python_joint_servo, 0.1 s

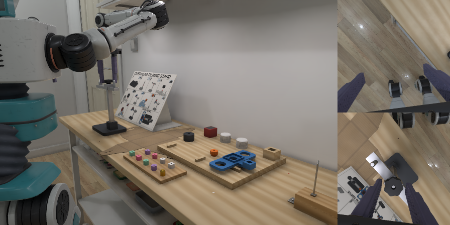R joints -48 127 63 110 115 -90 -114, 410 -257 249, 0 0 -100, 25 97 0, 51. L joints 90 17 -64 78 84 -115 59, 508 92 247, 0 0 -100, 0 -100 0, 128. Torso joints 306. Base. Camera -729 -469 359, 97 -5 -23, -6 -100 -1
right.servo_j([-0.833, 2.220, 1.103, 1.912, 2.013, -1.572, -1.998])
right.gripper.move(0.051)
left.servo_j([1.574, 0.301, -1.122, 1.354, 1.471, -2.010, 1.033])
left.gripper.move(0.128)
torso.move(0.306)
base.move(0.000, 0.000, 0.000)

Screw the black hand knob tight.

right.servo_j([-0.852, 2.212, 1.128, 1.911, 2.003, -1.585, -2.339])
right.gripper.move(0.011)
left.servo_j([1.573, 0.301, -1.122, 1.355, 1.471, -2.010, 1.033])
